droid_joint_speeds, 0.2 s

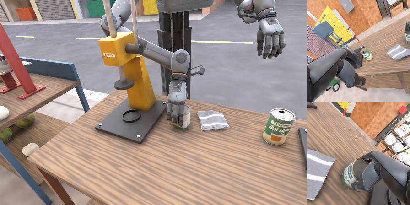R joints 23 52 -66 100 6 -70 106, 523 -254 54, 1 0 -100, 81 -58 1, 69, tips 16 10 124, 29 101 125, 6 90 125, -16 89 121. L joints 6 39 -32 128 15 -67 32, 509 129 233, 12 -5 -99, -93 33 -13, 40, tips 17 -18 124, 26 -75 125, 6 -75 125, -15 -75 121. Torso joints 706. Camera 1048 -492 502, -81 20 -55, 30 95 -10

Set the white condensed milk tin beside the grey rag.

[0.01, -0.01, 0.00, -0.02, 0.01, 0.01, -0.01, 0.42, -0.020, -0.161, 0.025, -0.009, 0.044, -0.012, 0.005, 0.075, 0.005, 0.000, 0.000, 0.000, 0.00, 0.00, 0.00, 0.00, 0.00, 0.00, 0.00, 0.58, 0.000, 0.000, 0.000, 0.000, 0.000, 0.000, 0.000, 0.000, 0.000, 0.000, 0.000, 0.000, 0.000]
